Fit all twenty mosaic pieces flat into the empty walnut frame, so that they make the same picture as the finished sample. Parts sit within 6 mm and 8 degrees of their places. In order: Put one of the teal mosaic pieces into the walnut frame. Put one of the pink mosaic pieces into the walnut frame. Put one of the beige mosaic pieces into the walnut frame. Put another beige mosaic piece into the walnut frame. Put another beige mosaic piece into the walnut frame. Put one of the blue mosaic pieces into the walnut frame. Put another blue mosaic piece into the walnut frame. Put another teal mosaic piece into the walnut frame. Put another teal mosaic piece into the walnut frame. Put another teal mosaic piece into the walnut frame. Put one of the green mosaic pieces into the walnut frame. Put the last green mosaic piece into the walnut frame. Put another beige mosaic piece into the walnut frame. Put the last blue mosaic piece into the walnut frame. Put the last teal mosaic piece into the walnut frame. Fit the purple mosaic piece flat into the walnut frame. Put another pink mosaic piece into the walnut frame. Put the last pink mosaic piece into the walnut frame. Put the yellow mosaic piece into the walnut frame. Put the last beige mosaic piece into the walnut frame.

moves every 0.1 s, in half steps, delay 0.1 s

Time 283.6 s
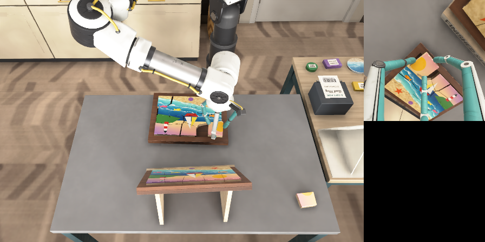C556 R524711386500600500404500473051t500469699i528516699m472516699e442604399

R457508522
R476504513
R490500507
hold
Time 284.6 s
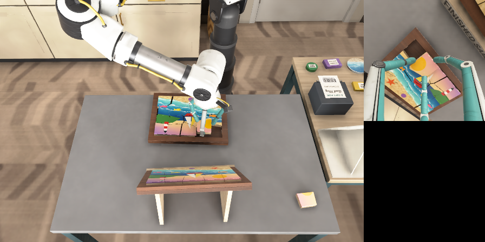C556 R518712389500600501405500470051t500469699i528516699m472516699e438604403

R499512501
R500512503
R500510503
R502510504
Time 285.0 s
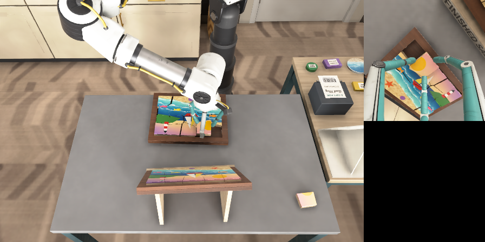C556 R517715389500600501404500470051t500469699i528515699m472516699e439605402

R502510504
R502510504
R500510503
R500508503
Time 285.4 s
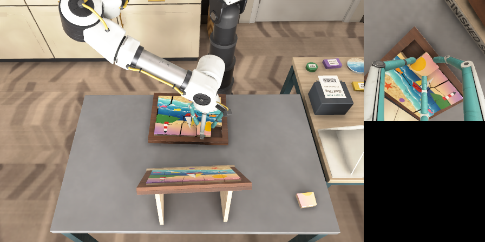C556 R517718389500600501405500470051t500469699i528515699m472516699e439606402

Rm506495499
R500502503
R500500506
R499498507
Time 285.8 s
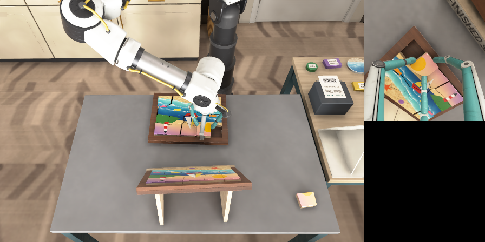C556 R517718389500600501405500470051t500469699i528515699m471515699e439606401

R497498509
R497498509
R497498509
hold
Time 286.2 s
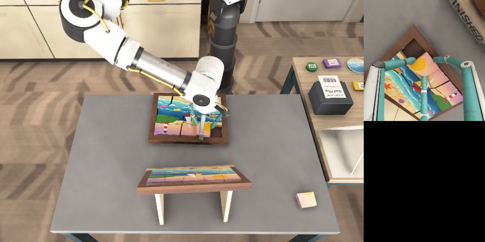C556 R517718390500600501405500470051t500468699i528515699m471515699e439606402

R499498507
hold
hold
R499498504
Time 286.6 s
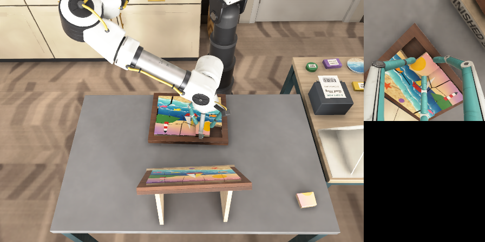C556 R516718390500600501405500470051t500468699i528515699m472515699e438606402

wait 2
Rt500504499i496498499m505498499
Rt500501500i498499500m502499500
Rt500499500i500501500m499500500
Rt500499500i501501500m498501500
Rt500498500i501501500m498501500
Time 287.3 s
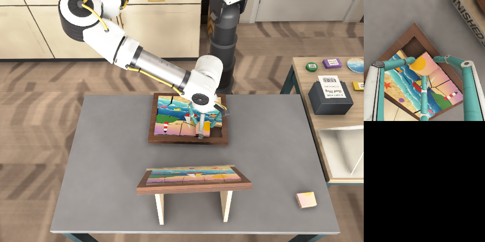C556 R516718390500600501404500470054t500466699i530516699m471516699e438606402

Ri501501500m498501500
Rm498501500
Rm498501500
Rm498501500
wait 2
R501488501
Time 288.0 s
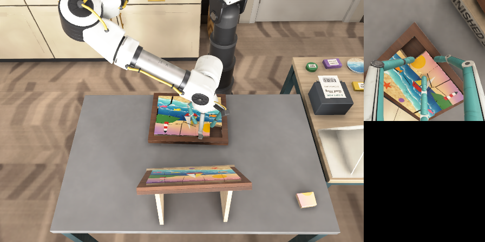C556 R516718391500600501404500470057t500465699i531516699m469517699e438606402

R504478501
R521468492499506499500
R542468482500514500500t500498500i501501500m500501500e526492475
R571476466500526500500i501502500e554496452
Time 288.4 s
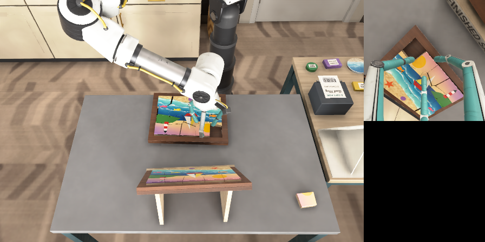C556 R519714389500600500404500473058t500465699i531517699m468517699e439605401

R592486455500534500500i501502500m499501500e576502437
R605492450500538500500e590508434
R609494452500538500500
R612494452500538500500
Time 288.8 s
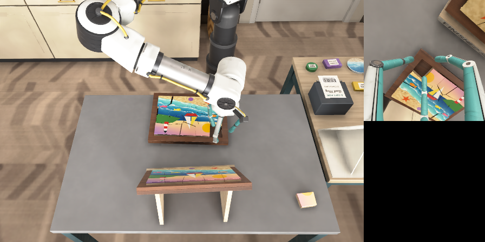C556 R539713380500600501400500498061t500463699i532518699m468518699e455606390

R610498453499538499500t500498500i501501500m499501500
R608498450497540500500
R605500448497540500500
R600498441499540499500e594510468
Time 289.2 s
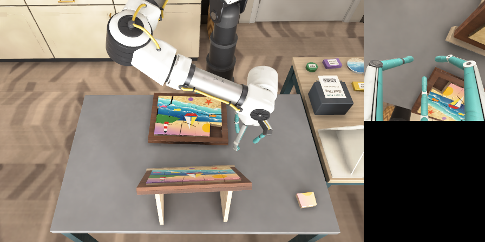C556 R555713372500600501402499519063t500462699i532519699m467519699e473608382

R596498434499540499500
R588496424499542499500
R583496419499540499500i501500500
R578496412499540499500
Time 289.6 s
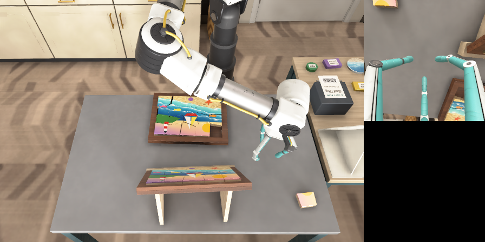C556 R574713357500600501411500545063t500462699i533519699m467519699e490610377

R572496409499538499500
R570496406497538500500
R568496405497538500500
R568502408497538500500
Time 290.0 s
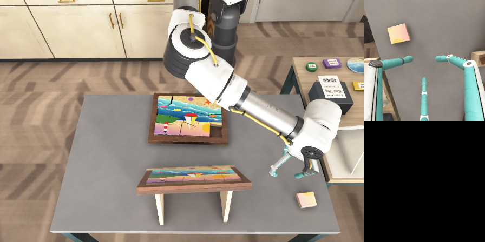C556 R586713340500600501424499565064t500462699i533519699m467519699e507613377

R566508413497536500500
R555518431497530500500
R542526446497524500500
R527526465497516500500
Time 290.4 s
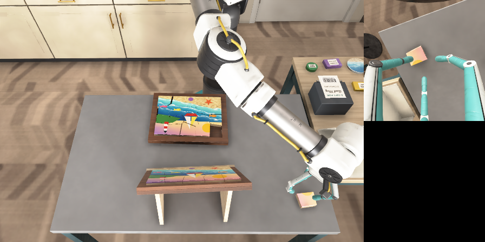C556 R596716328500600502437499577064t500462699i533519699m467519699e527618380

R518522478496510499500
R510510490496506499500
hold
hold
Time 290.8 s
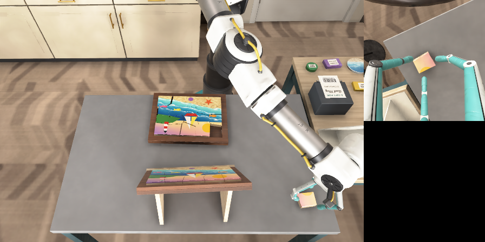C556 R598719325501600500440500580064t500462699i533519699m467519699e533621383

hold
R499498504500500500500
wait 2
R499502504
R497506503
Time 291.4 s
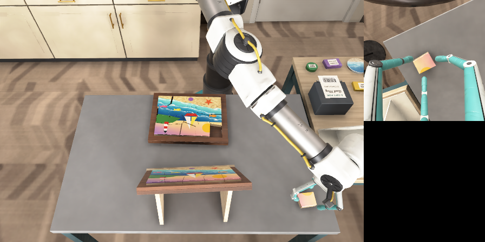C556 R598719325501600500440500580064t500462699i533519699m467519699e533621383

R497512503
R497514503
R499516504
R499512504
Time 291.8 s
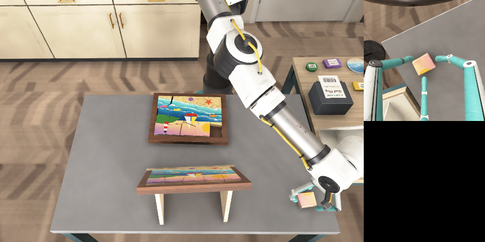C556 R597722325500600501440500580064t500462699i533519699m467519699e534623383

R502510504
hold
hold
hold
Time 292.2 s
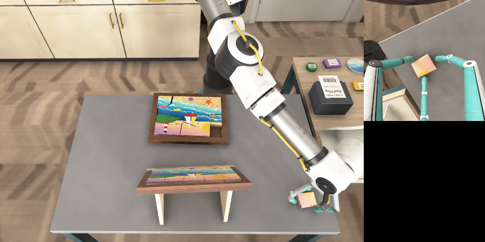C556 R597724325501600501440500580064t500462699i533519699m467519699e535624384

Rt500502500i498499500m502499500
Rt500508500i493496500m507496500
Rt500502500i499500500m501499500
Rt500505499i494496499m506496499
Rt500502500i499499500m502499500
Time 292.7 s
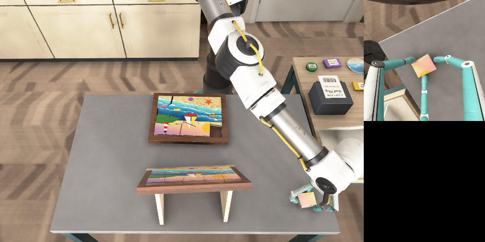C556 R597724325501600500440500580055t500466699i530517699m470517699e535624384

Rt500504501i497498501m504498501
Rt500503501i497499501m503498501
Rt500499500i496498500m504498500
Rt500503499i496498499m504497499
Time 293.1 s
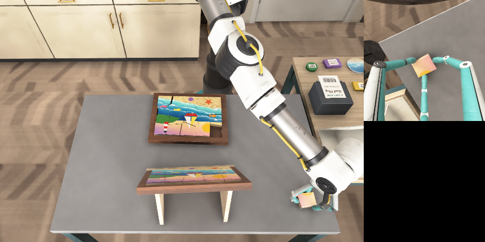C556 R597724325501600500440500580048t500469700i526515700m474515700e535624384

Rt500506498i494497498m507496497
Rt500507499i496497499m506496498
Rt500507499i495497499m506495498
Rm507494498
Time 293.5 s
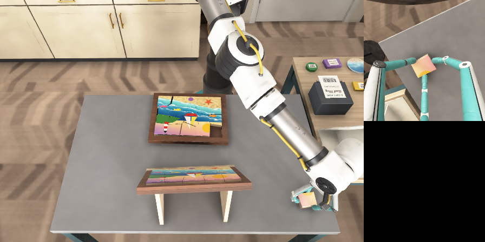C556 R597724325501600500440500580045t500471699i524514699m475515699e535624384

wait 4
R499496504
Rm506493499
hold
hold
R500486506
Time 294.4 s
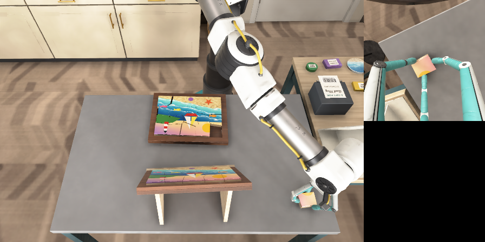C556 R597724325501600500440500580045t500471699i524514699m474515700e535624384

R499474507
R496460510500498500500
R491452516500494500500
R477448530500486500500
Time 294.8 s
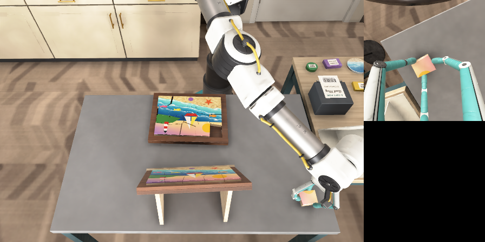C556 R597719326501600500439500579045t500471699i524514699m474515700e530620382

R465450549500476500500
R450460568500466500500
R443474581501460501500e399468484
R440486589503456500500
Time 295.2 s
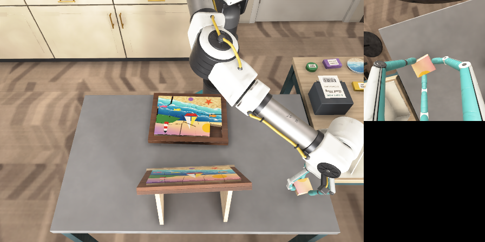C556 R587712338500600500423501564045t500471699i524514699m474515700e513614377

R442492594503454500500
R442494594503454500500i497498499m507493498
R442492594501454501500
R439494591501454501500
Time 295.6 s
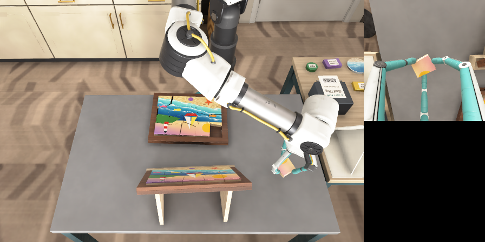C556 R578711351501600500410501543045t500470699i524514699m474515700e497610377

R436494588501454501500
R430494583501456501500
R426492576501456501500
R421492569501456501500
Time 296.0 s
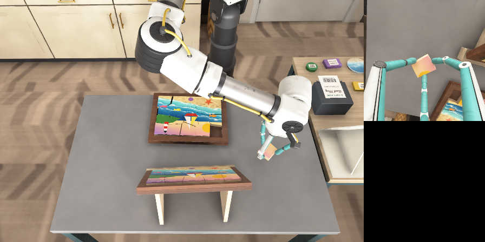C556 R566710366500600500401500517045t500471699i524514699m474515700e482608379

R417490565501454501500e414484526
R413490560501454501500i498498500e413484531
R410490558501454501500e408484536
R408494556501454501500e408490542
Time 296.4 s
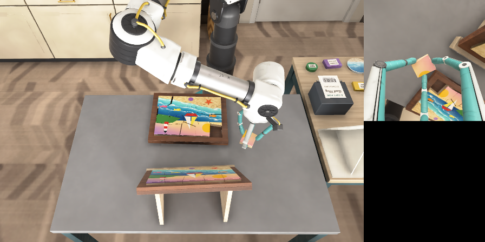C556 R550709376500600500401500489045t500471699i524514699m474515700e467606384

R410494555503456500500
R414500553501458501500
R422506550501462501500
R440508540500470500500
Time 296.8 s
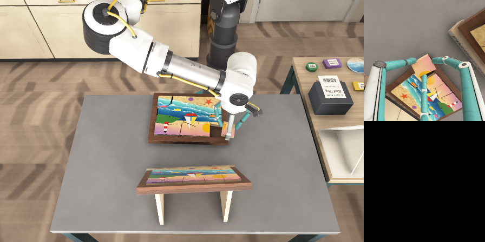C556 R533709385500600500408500461045t500471699i524514699m474515700e452604392

R458506529500478500500
R478504518
hold
hold
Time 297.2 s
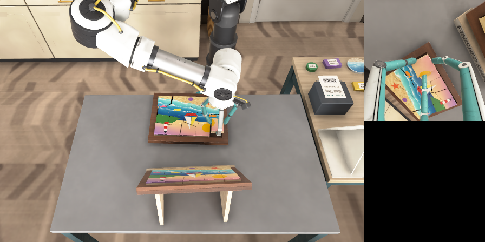C556 R529710388500600500411500455045t500471699i524514699m474515700e447604395

R500498503501500501500
hold
hold
R500502503
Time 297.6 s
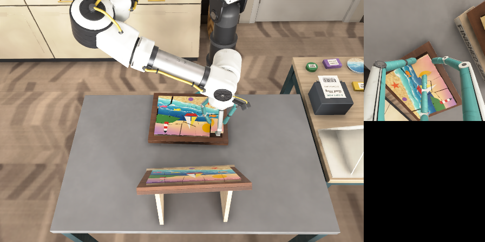C556 R529711388500600501411500455045t500471699i524514699m474515700e447604395

R500508503
R500514503
R501516501
R501516501
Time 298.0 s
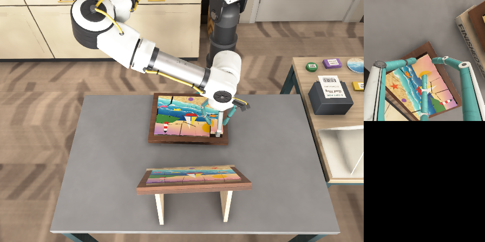C556 R529713388500600501411500455045t500471699i524514699m474515700e448605395

R501514501
R500514503
R502514504
R502514504
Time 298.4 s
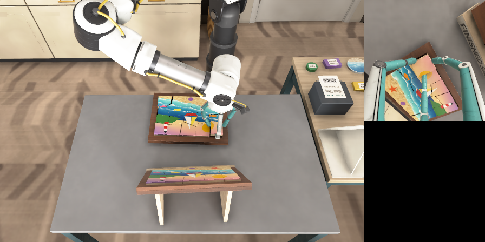C556 R529716388500600501411500455045t500471699i524514699m474515700e448606394

R503512503
R501508501
R500504503
hold
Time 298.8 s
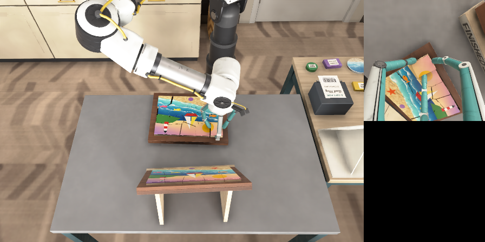C556 R529718388500600501411500455045t500471699i524514699m474515700e449607394

R500500506
R500498508
R500498508
R497498509
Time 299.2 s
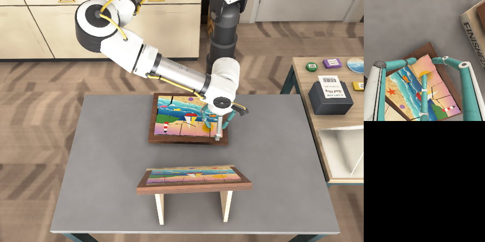C556 R529718388500600501411500455045t500471699i524514699m474515700e449607394

R497498509
hold
hold
hold
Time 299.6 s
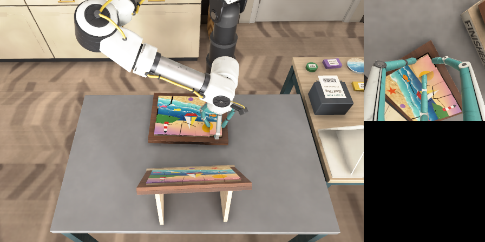C556 R528718389500600501411500455045t500470699i524514699m474515700e449607394

hold
hold
R501498501
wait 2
R501498501t500503500i499499500m504497499
Rt500501500i500500501m500500501
Rt500499500i501501500m499500500
Rt500498500i501501500m498501500
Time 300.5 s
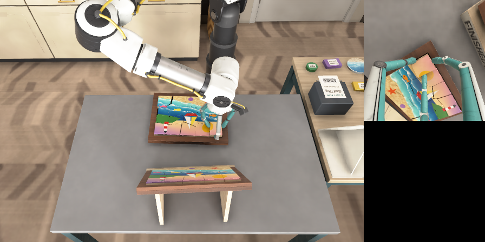C556 R528718389500600501411500455047t500469700i525514700m473515700e449607394

Rt500498500i502501500m498501500
Rt500498500i503502500m497501500
Rm496502500
Rm496502500
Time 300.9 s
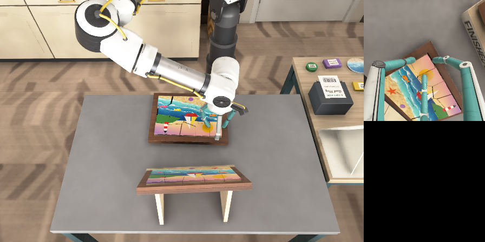C556 R528718389500600501411500455053t500467700i528516700m471516700e449607394

Rm497502500
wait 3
R500492503
R500486506
R503482520497500503500i502501500m501500500
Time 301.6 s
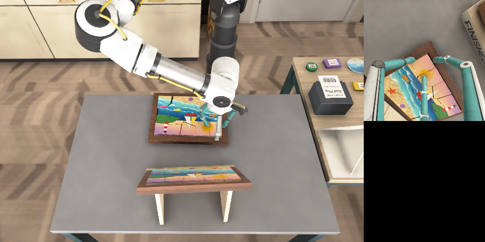C556 R528718389500600501411500455055t500467700i528516700m469518700e448607394

R508482538496500507500m501499500
R514486560492500512500t500499500e529498478
R516492573492500514500m501499500
R515498577492500514500
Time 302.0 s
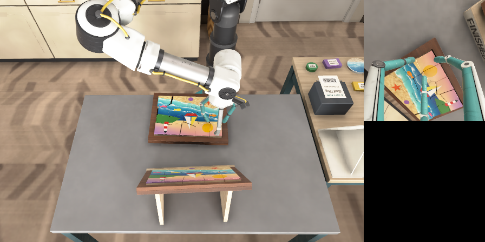C556 R529716395495600498411495455056t500466700i530517700m469517700e453607391

R513504573493500516500
R510508559495500511500
R508510544496500510500
R505510524
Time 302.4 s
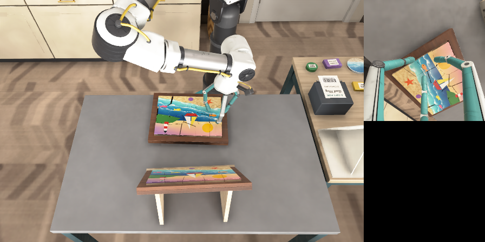C556 R531716407488599494412486455056t500466700i530517700m470517700e463610386

R502508513
hold
hold
hold
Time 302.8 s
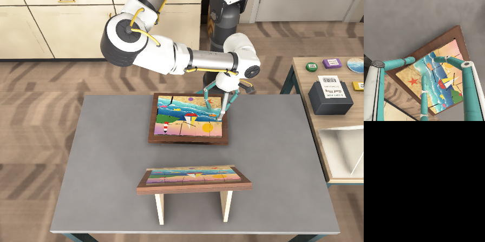C556 R531718409486599493412484455056t500466700i530517700m470517700e465611385

R500498503
R497500503
R494500503
R493500504
R493498504
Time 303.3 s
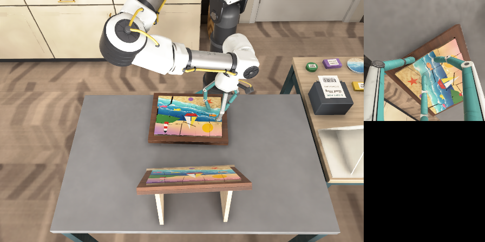C556 R530718409486599493412484455056t500466700i530517700m470517700e464611386

hold
R496498504
R497498503
R497498503
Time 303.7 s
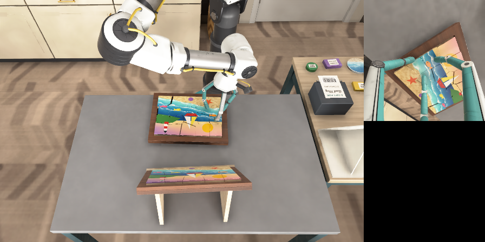C556 R529718409486599493412484455056t500465700i530517700m470517700e463611386

hold
hold
Rt500501500
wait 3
R497498503t500502500
hold
hold
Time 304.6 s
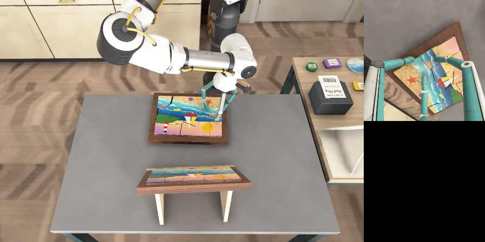C556 R528718409486599493412484455056t500466700i530517700m470517700e462611386

hold
R500498503
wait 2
R500496503t500501499
R503492503
R506482503
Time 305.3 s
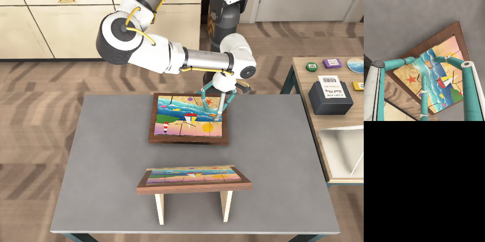C556 R528718409486599493412484455056t500466699i530517700m470517700e462611386

R506474503t500497500i502501500m498502500
R504460501t500491501i507504500m493504500
R497448500t500497501i502501500m498501500
R490434499501500496500t500495501i505503500m496503500
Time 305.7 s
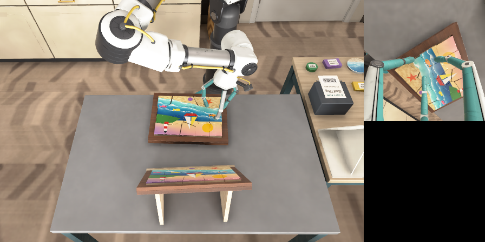C556 R529713409486599493412484455065t500461700i534519700m466519700e461608387

R480426498504500493500t500498500i502501500m498501500
R467420497505502489500t500491500i507504500m493504500
R455418496505500489500t500498500i501501500m499501500
R446420493505500489500t500495500i505503500m495503500
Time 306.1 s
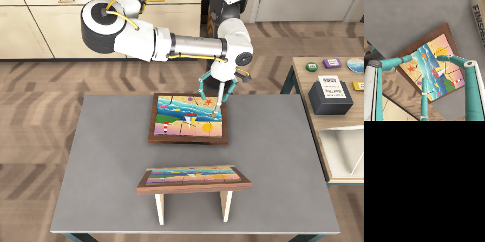C556 R524699408492600496411491455077t500455700i539522700m461522700e446603396

R442424492505500489500t500498500i502501500m498501500
R445432492505500491500t500492500i507504500m493504500
R450442491504500493500t500488500i510506500m490506500
R463456495504500496500t500485500i514508500m486508500
